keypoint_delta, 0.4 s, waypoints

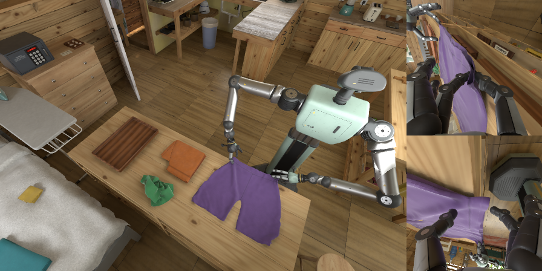R 271 1282 745, 27 88 -38, 50 21 84, 62, tips 0 -42 145, 23 92 137, 0 38 147, -23 91 138. L 565 1285 580, -79 57 23, 55 82 -16, 0, tips 0 8 145, 23 -78 145, 0 -9 148, -23 -78 145. Base. Camera 1312, 2 80 60, 100 -2 0

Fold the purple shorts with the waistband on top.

R501496503497499497502501504t500500500i500501500m500503500r500500500 L500500500499500500499500500t500477487i500499500m500537476r500500500 B500500500
